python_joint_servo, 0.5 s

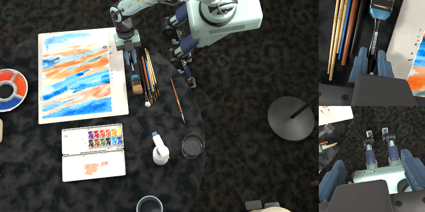R joints -52 20 -8 81 -17 88 45, 296 31 342, 0 0 -100, 0 -100 0, 94. L joints 8 22 8 120 -65 54 147, 297 297 55, -6 42 -91, 99 13 0, 18. Torso joints 280. Camera 264 943 1292, -5 -33 -94, -99 11 1
right.servo_j([-0.911, 0.343, -0.143, 1.409, -0.305, 1.535, 0.779])
right.gripper.move(0.094)
left.servo_j([0.135, 0.391, 0.138, 2.100, -1.140, 0.951, 2.560])
left.gripper.move(0.018)
torso.move(0.280)

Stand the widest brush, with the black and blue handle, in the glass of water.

left.servo_j([0.121, 0.306, 0.161, 2.085, -1.055, 1.019, 2.466])
left.gripper.move(0.000)
